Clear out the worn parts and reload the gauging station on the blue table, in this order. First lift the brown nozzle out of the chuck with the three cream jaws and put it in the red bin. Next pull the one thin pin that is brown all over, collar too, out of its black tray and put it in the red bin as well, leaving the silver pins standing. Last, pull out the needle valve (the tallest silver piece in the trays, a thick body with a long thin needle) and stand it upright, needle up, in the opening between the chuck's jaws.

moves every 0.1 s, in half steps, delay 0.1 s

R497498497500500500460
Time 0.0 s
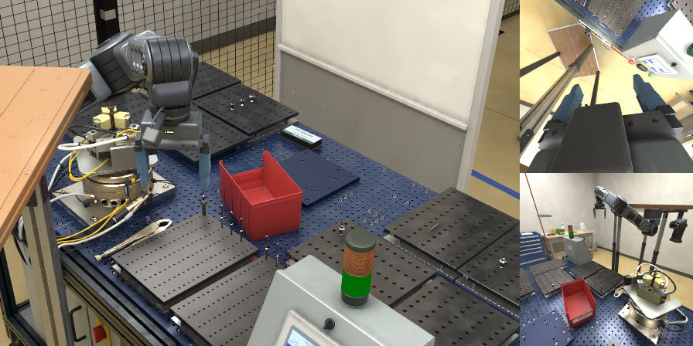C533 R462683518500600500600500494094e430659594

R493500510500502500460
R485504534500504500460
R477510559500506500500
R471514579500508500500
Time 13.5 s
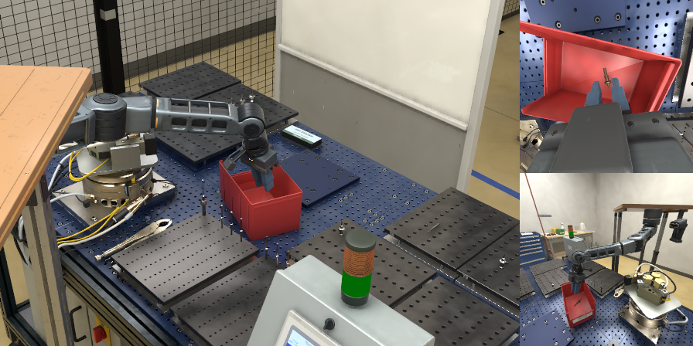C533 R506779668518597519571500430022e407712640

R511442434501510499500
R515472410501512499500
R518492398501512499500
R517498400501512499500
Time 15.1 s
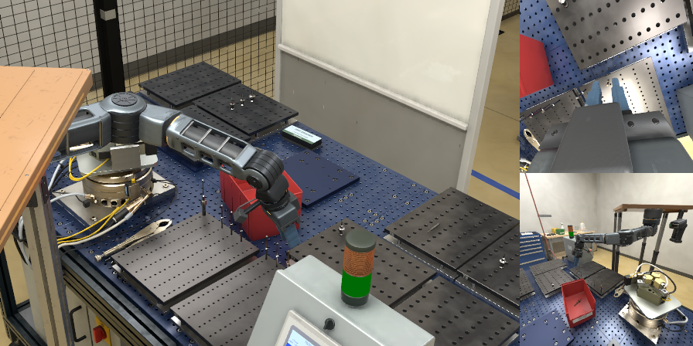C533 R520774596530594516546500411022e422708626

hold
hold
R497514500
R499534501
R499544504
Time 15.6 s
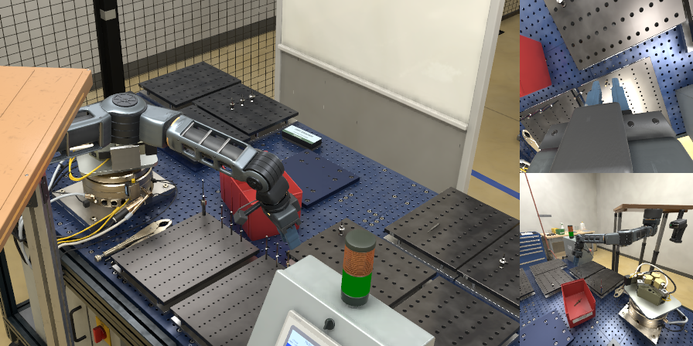C533 R520777596530594516546500411022e422711626

R499548504
R499540501499502499500
R499526499
R497512497
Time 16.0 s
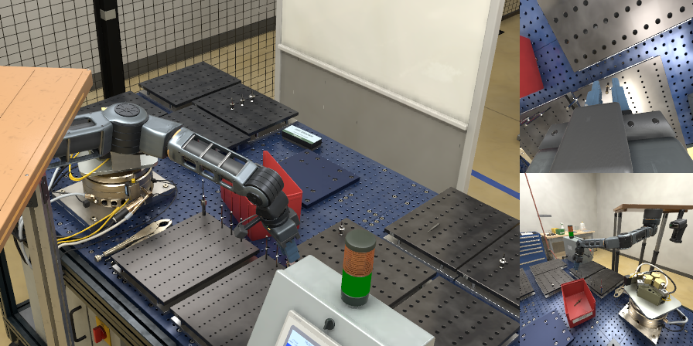C533 R520787597530594515546499411022e422716626

R497500497
hold
R499494499501500499478
R499496499
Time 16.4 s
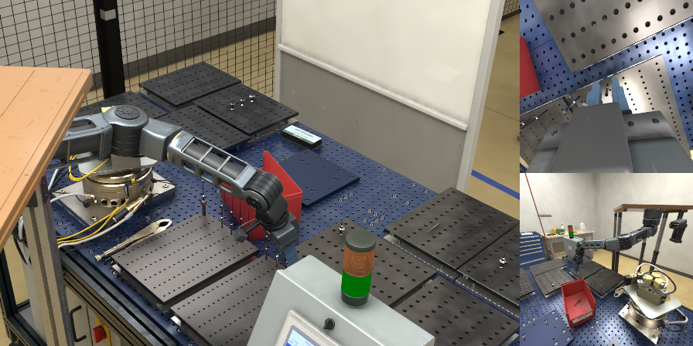C533 R520788597531594515546499411022e421716626

hold
hold
hold
hold
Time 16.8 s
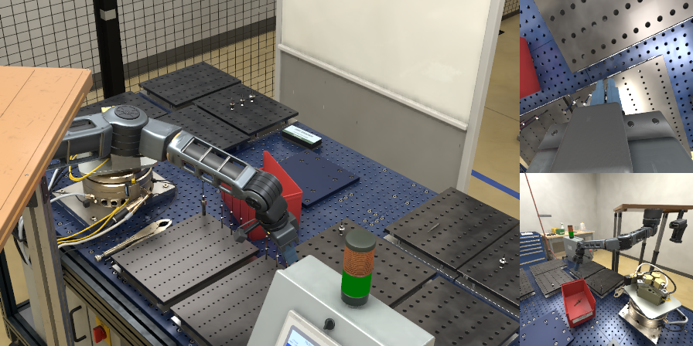C533 R520788597531594515546499411004e421716626

hold
hold
R499488499
R499482499
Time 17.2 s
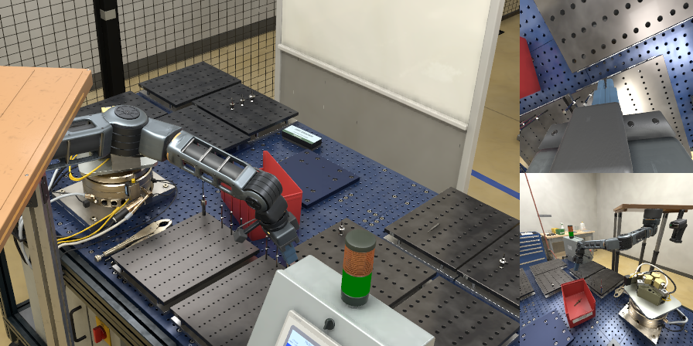C533 R520788597531594515546500411003e421716626

R499478499
R497476497
R497470497
R499464499
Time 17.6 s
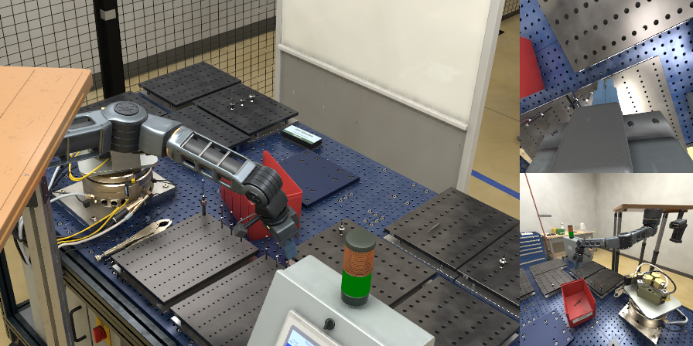C533 R520783597531594515546500411003e421713626

R499462499
R499466499
R499480499
hold
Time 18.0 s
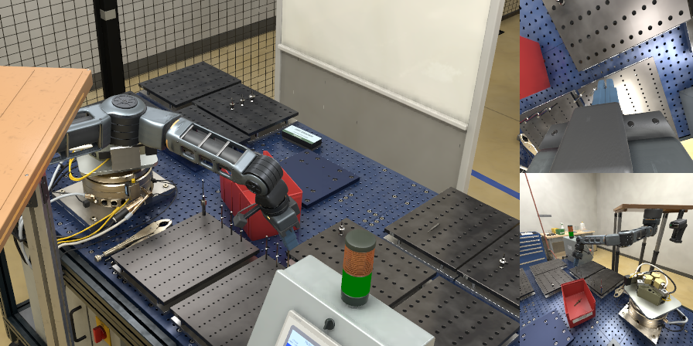C533 R520777597531594515546499411003e421709627

hold
R499474499
R497450503
R494428511
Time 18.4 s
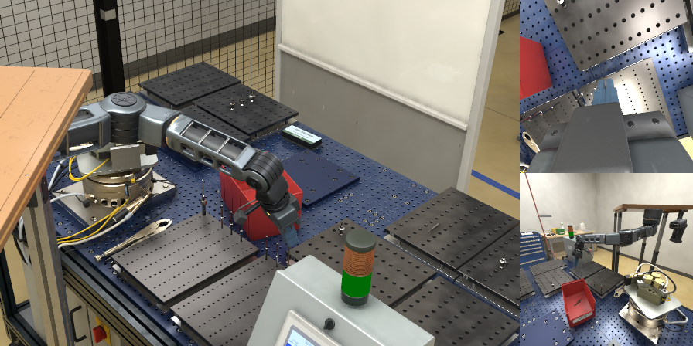C533 R520772597531594515546499411003e421707627

R493416524501498499500e487464515
R488420545501496499500
R482436568503494497500
R479458582504494496500
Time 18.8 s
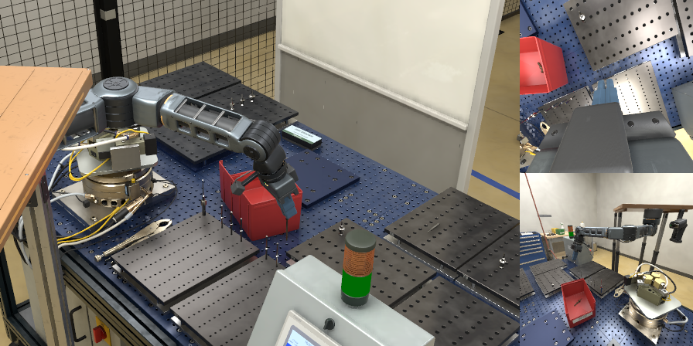C533 R518756608532593517548500412003e416699633

R476476590504494493500
R475486594504494493500
R476488596503494494500
R477490594504494496500
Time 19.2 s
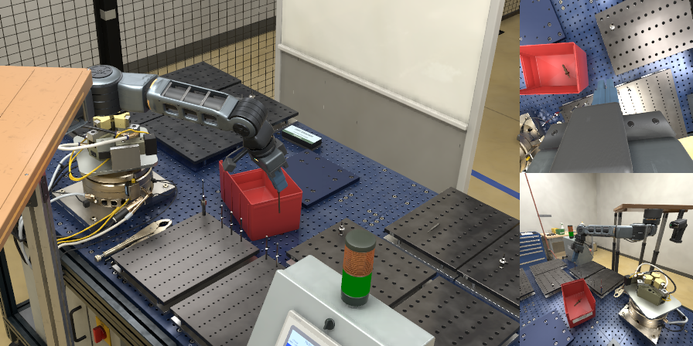C533 R513753628535591521552500415003e405697641

R476492593506494494500
R475494594504494493500
R475494594504492493500e461512526
R476496590506492494500
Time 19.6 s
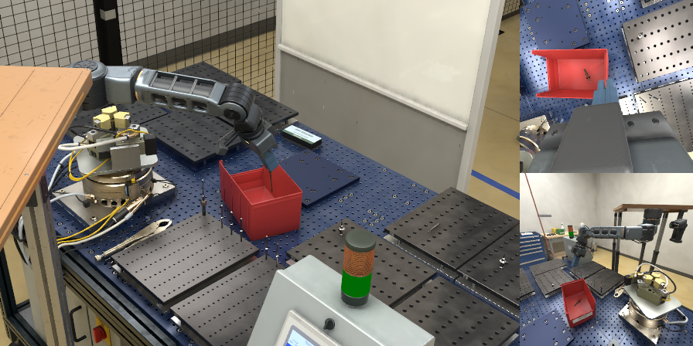C533 R508752650538589526556500417003e396698648

R479496582503494494500
R484494563503496494500
R488494542
R494496520
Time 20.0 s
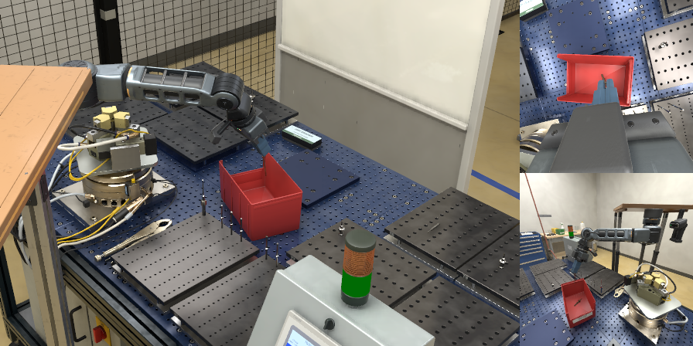C533 R504752665540587529559500419003e391699651

hold
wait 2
R497496497
R497508497
R499528499
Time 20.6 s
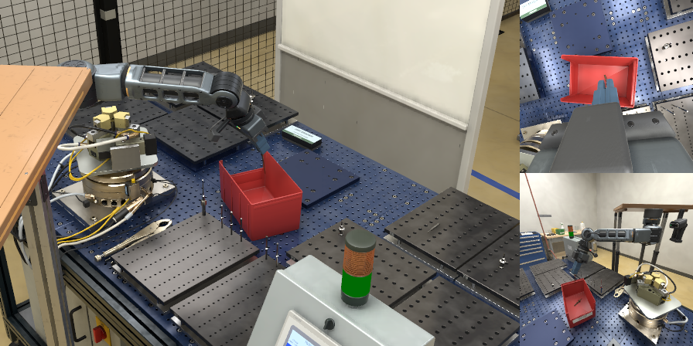C533 R504752666540587529559500419003e390699651

R500552497
R500570497
R500576497
R500578497501500499500
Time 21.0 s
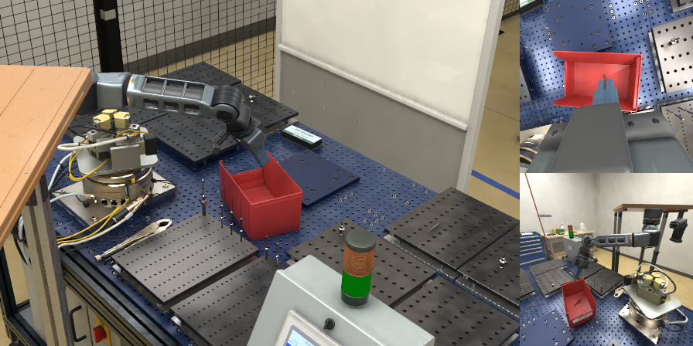C533 R504765665540587529559500419003e391707650

R500576497
R499570499
R499558499e504542493
R499542499
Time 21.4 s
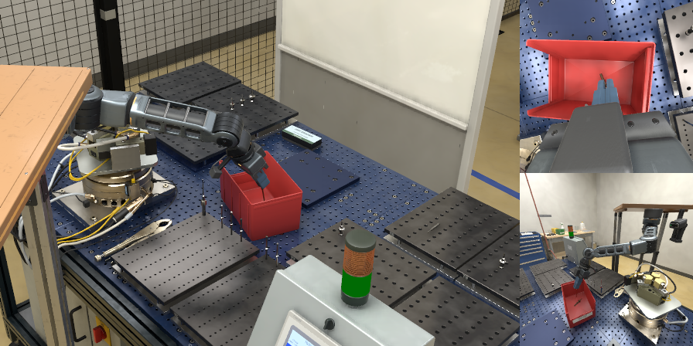C533 R504782666540587530559500419003e392716649

R500522497500500500518
hold
R499498499
hold
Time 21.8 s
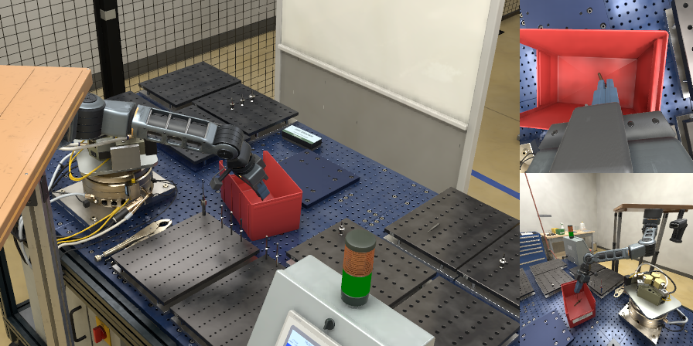C533 R505787665540587529559500419009e392719648

hold
hold
hold
hold
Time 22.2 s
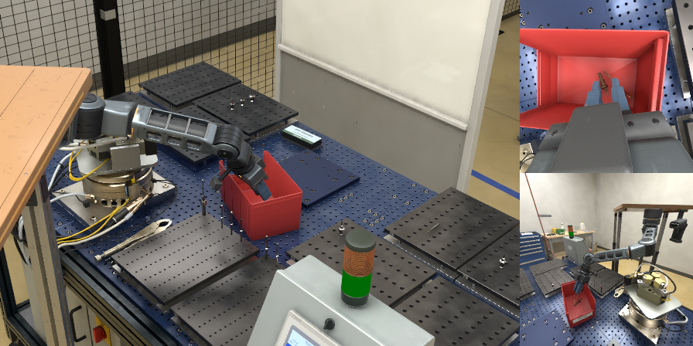C533 R505788665540587529559500419021e392719648

hold
hold
hold
hold
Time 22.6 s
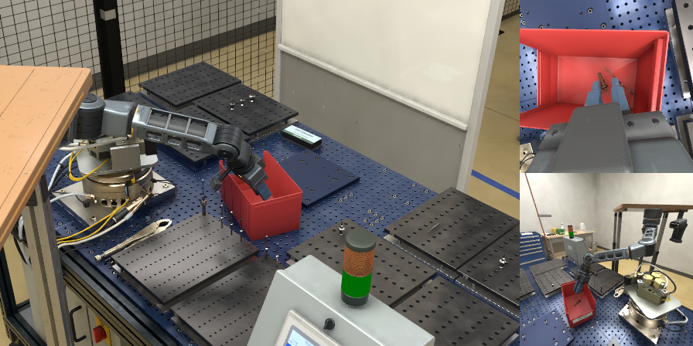C533 R505788665540587529559500419021e392719648

hold
R496476496501498499513
R490452496
R473434495500496500500
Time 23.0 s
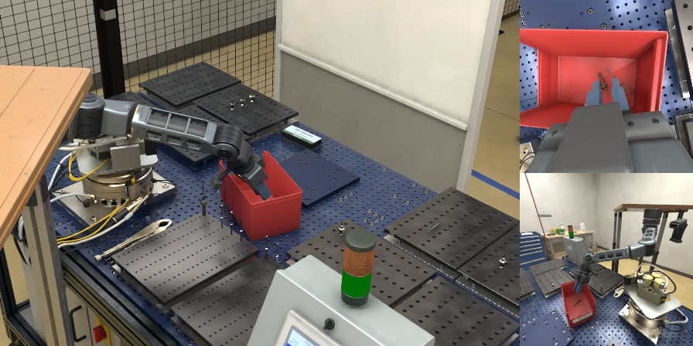C533 R504784665540586530559500420021e391716650

R453428492500494500500
R434438489500490500500
R418450485500486500500
R410460485499486501500e423480527
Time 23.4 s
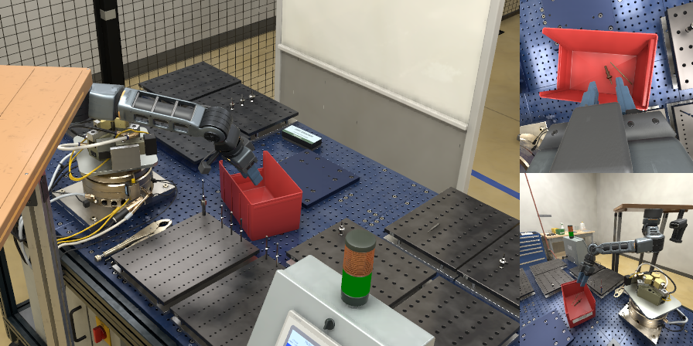C533 R493771664539586533564500423034e379707656

R407464485499486501500
R411470483500486500500
R418476485500486500500
R435484488499490501500
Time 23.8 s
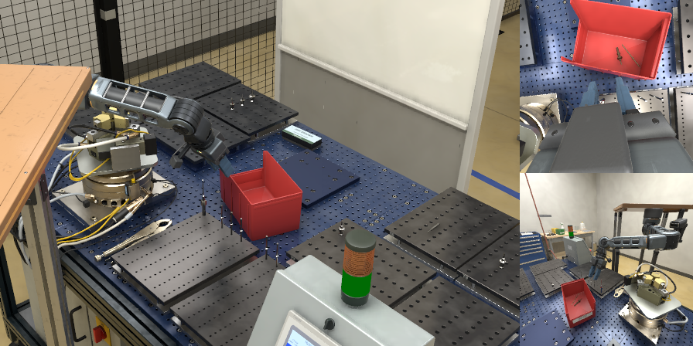C533 R473764660536586537572500430034e364703660

R456492492499494501500
R477496494500496500500
hold
R499498499
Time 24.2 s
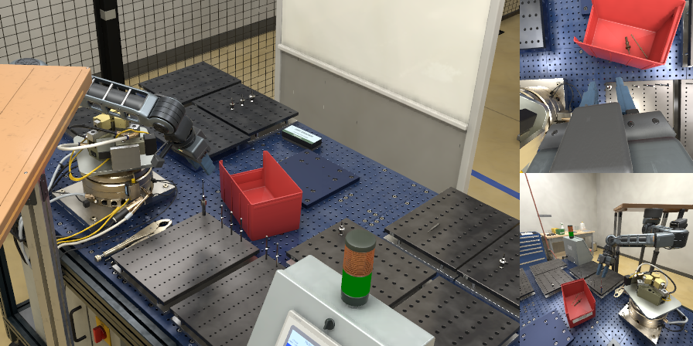C533 R465763659534586538575500434034e359702661

hold
hold
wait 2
R501496496
hold
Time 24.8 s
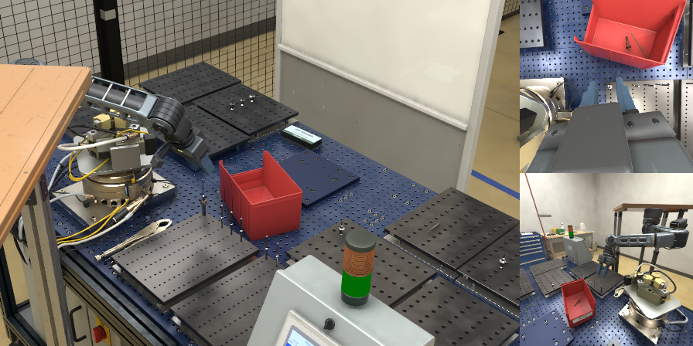C533 R465763659534586538575500434034e359702661

hold
hold
R500516500
R500536500
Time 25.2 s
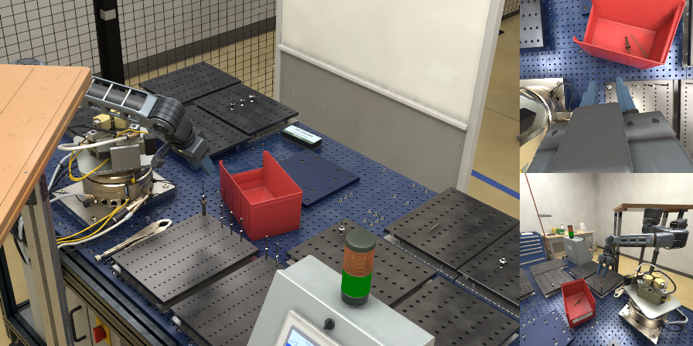C533 R466764659534586538575500434034e359703661

R500552497
R500560497
R500564500499500501500e503544497
R500562500e504546496
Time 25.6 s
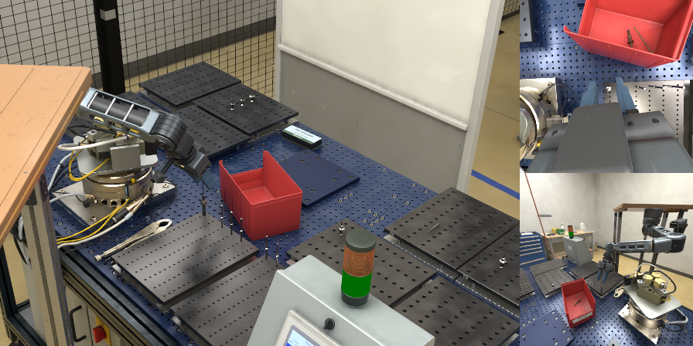C533 R466778659533587537575500434034e360711660

R500560500
R499554499
R499540499
R499528499
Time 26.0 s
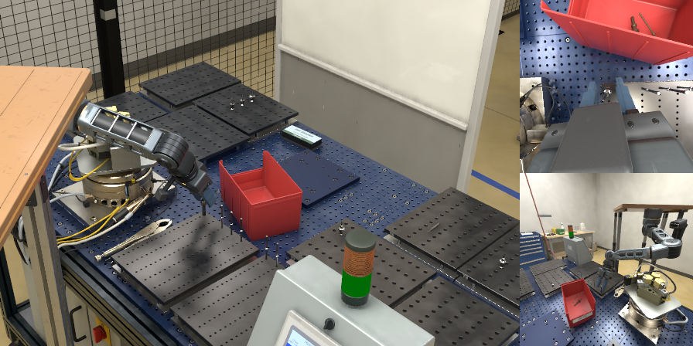C533 R466790660533587537575500434034e361719659

R499512496
hold
hold
R500496500500500500476
hold
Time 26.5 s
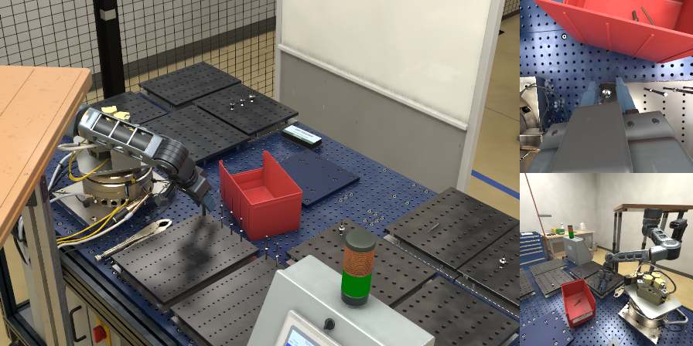C533 R466792659533587537575500434034e361720659

hold
hold
hold
hold
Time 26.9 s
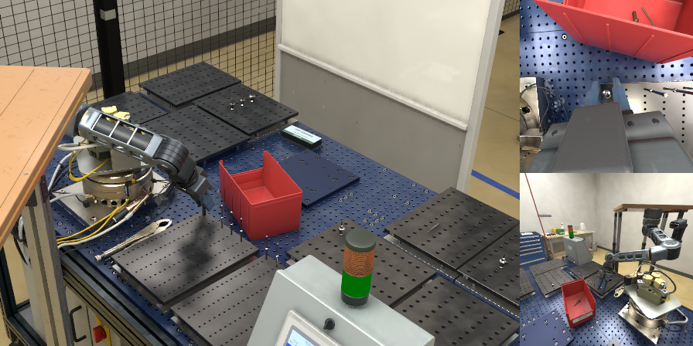C533 R466792660533587537575500434016e361720659

hold
hold
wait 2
R499478499
R499458499
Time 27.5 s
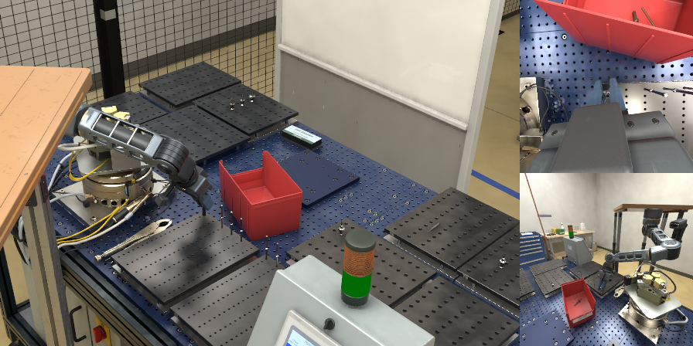C533 R466791660533587537575500434014e361719659

R499448496
R500444497
R497436500
R493426501500498500500e490464504
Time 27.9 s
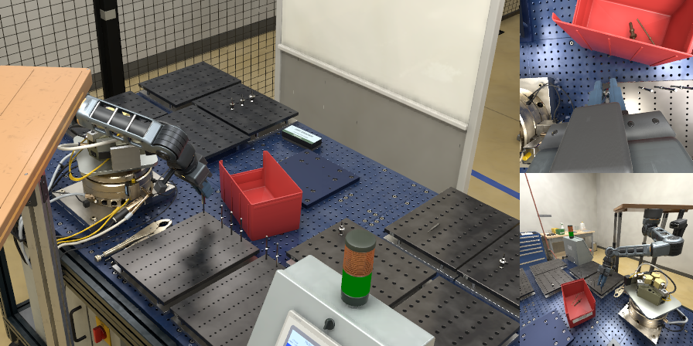C533 R466779660533587537575500434014e360711660

R484416507500492500500
R474406514500488500500
R466404516500486500500
R462402521500484500500
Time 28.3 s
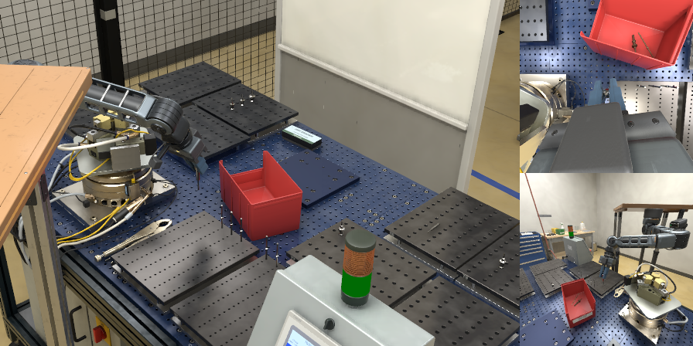C533 R460759663530587540580500440014e355700661

R462404521499482501500e476448498
R461404523499482501500e475452497
R463404522500482500500
R460402522500482500500
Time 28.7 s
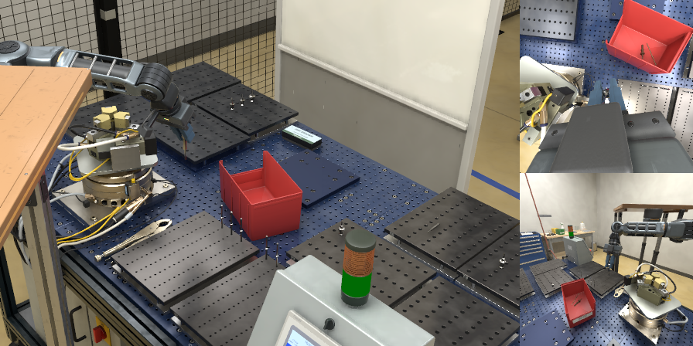C533 R452739668525587543587499451014e349688660

R457406522500482500500
R454408525500480500500
R447416529500476503500
R439424534499472501500
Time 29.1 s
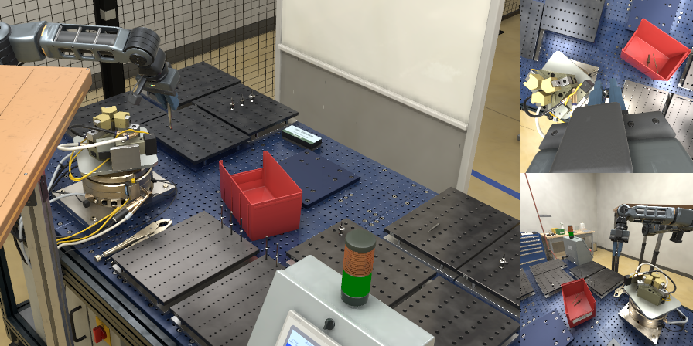C533 R442719674517587546594500465014e342676658

R427438540500468500500e458470488
R423454541500466500500e456480489
R422470543499466501500e458486491
R420482544499464501500
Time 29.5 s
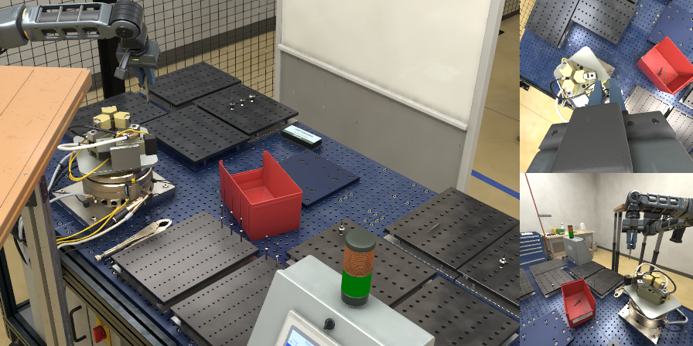C533 R425709683506588548599499490014e333670655

R419492546499464501500
R422498543500464500500
R424512540500466500500
R432526536500470503500
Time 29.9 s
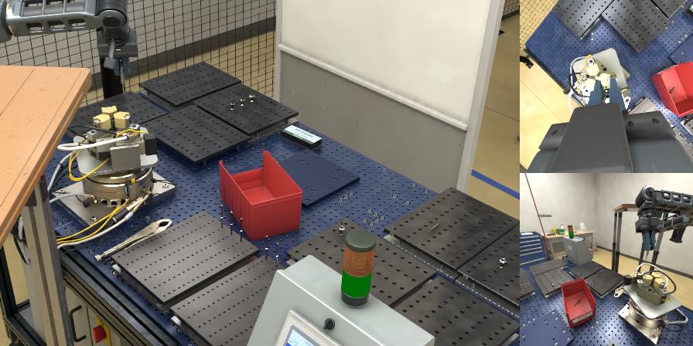C533 R408710693493588547598499517014e323670653

R450540526500478503500
R467550515500486500500
R484548507500492500500
R494538500e496528507
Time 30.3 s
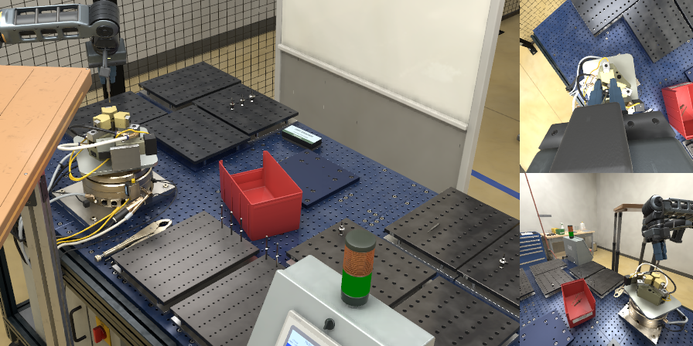C533 R399720698486588545596500530014e319674654

R500520497
hold
hold
R501506501499500499509
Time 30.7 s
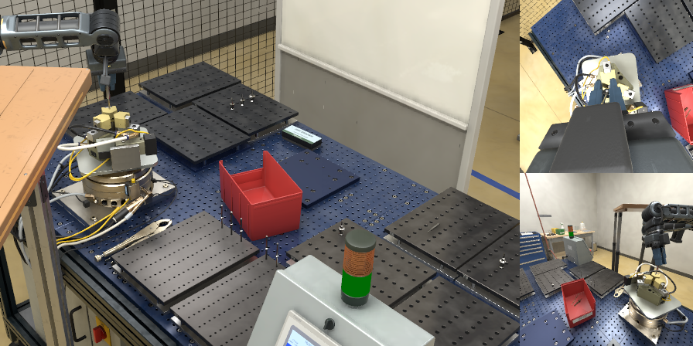C533 R399723698486588545596500530014e319677655

R501518504
R500522503
R501518499501500499500
R500516497
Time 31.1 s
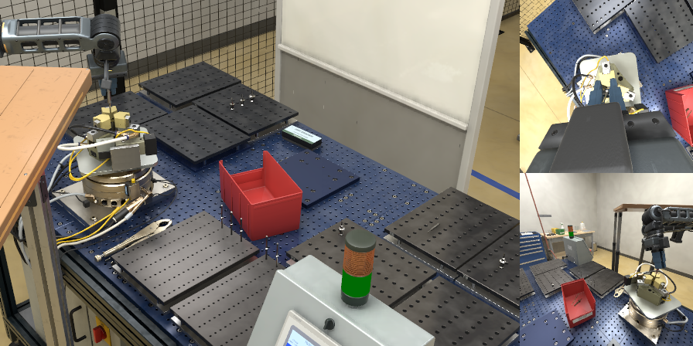C533 R399728699487589544596499530015e319680655

R500516497
R500508497500500500509
R500500497
hold
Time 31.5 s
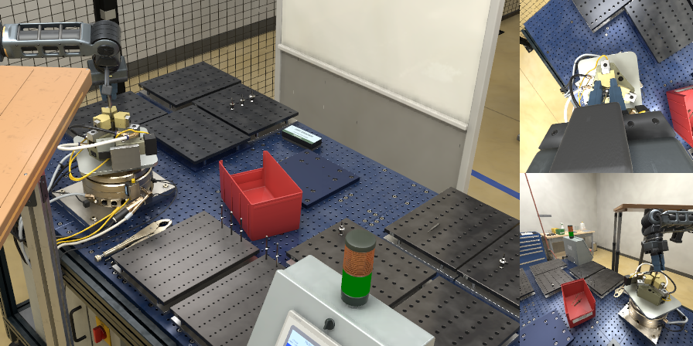C533 R399731699487589545595499530015e319681655

hold
R500496500
R497498503
R499500501
R500502500501500501500
hold
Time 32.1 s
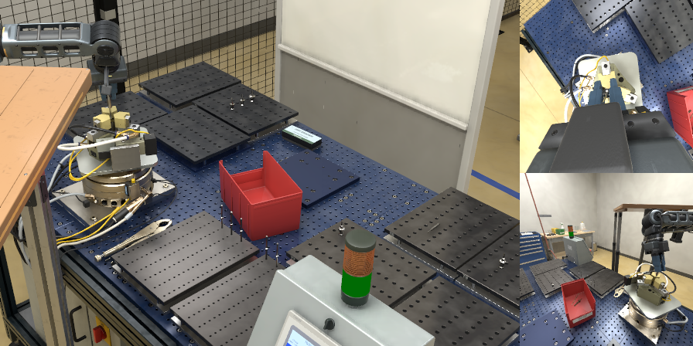C533 R399731700487588545596499530015e319681656

R500500497
R500502497
hold
R500500497
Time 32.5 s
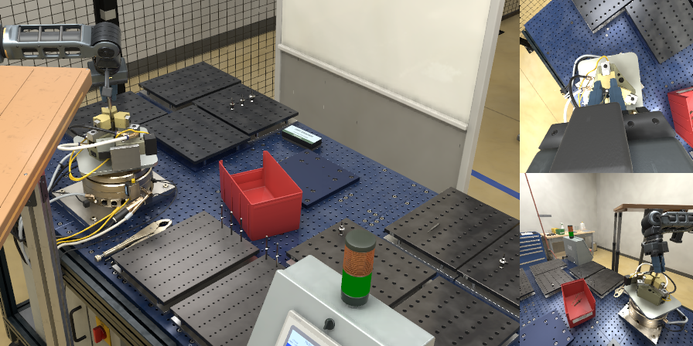C533 R399732700486588545595500530015e319681656

hold
hold
hold
R500498497500500500514
R500498497500500500504
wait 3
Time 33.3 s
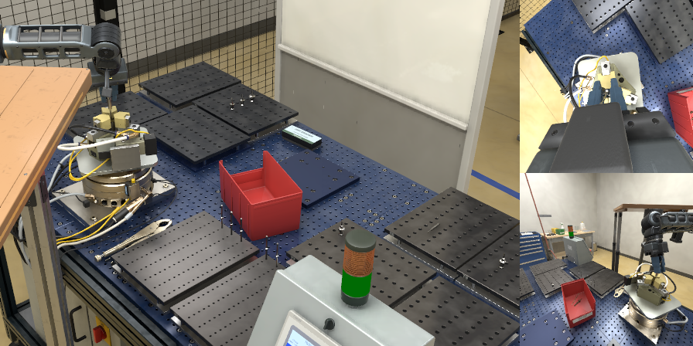C533 R399733700486588545595500530021e319682656

hold
hold
R500496497500500500526
hold
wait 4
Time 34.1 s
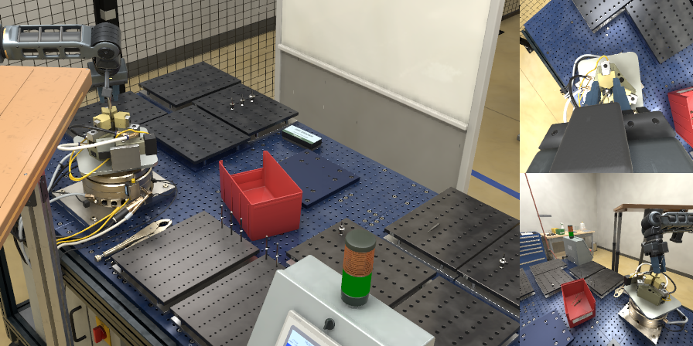C533 R399732700486588545595500530034e319682656

hold
hold
R502488493
R504468485
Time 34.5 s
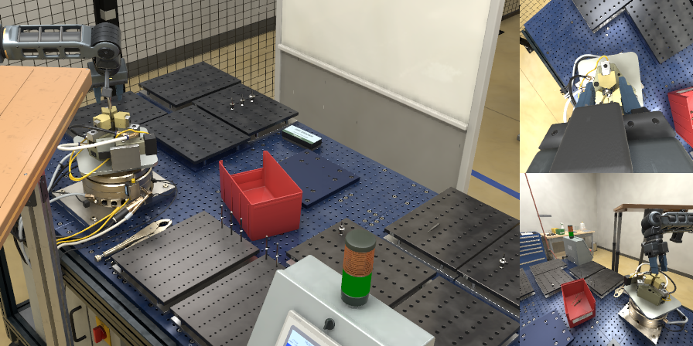C533 R399732700486588545595500530045e319681655

R507452476
R510442470
R509436469
R509426466e509466492
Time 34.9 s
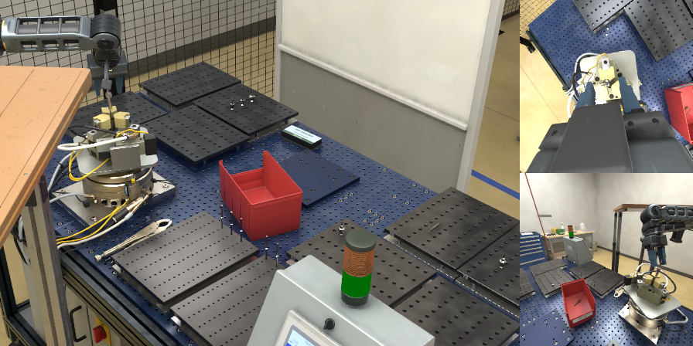C533 R401722695486588545596500530045e320674654

R510420465
R510416465
R509424469
R506442477
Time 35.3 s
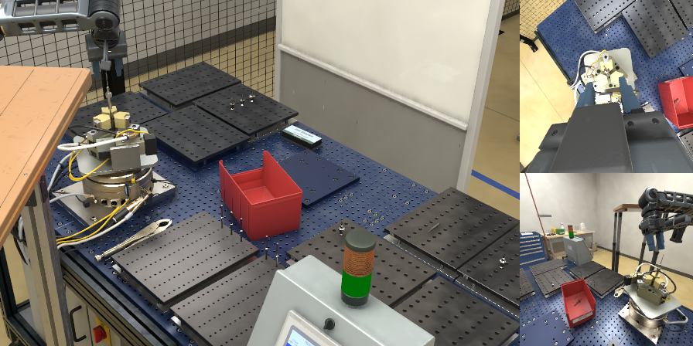C533 R403705688486588545596499530045e322665651

R503462486
R502484493
hold
hold
